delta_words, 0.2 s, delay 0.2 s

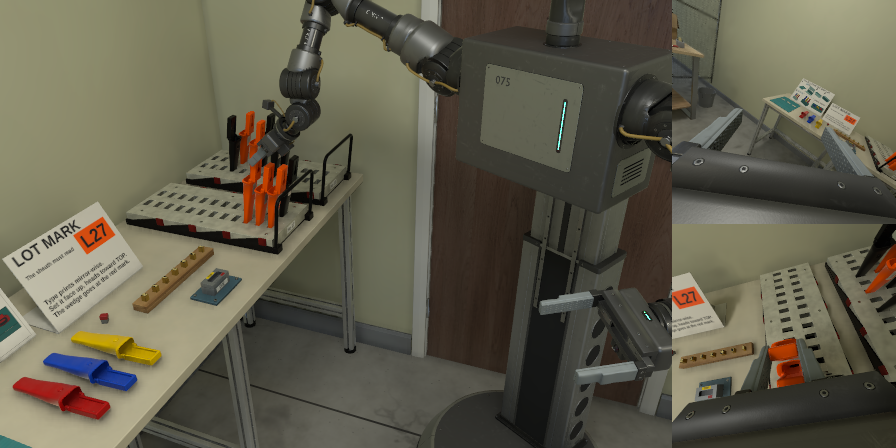R -243 624 1512, -67 68 29, 39 0 92, 35. L 288 536 622, -99 7 -9, -10 -16 98, 110. Base. Camera 871, -2 49 87, 100 4 0

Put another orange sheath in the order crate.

R left 6 down 24 away 3 tipaway 0 close 5 L right 0 B500500500
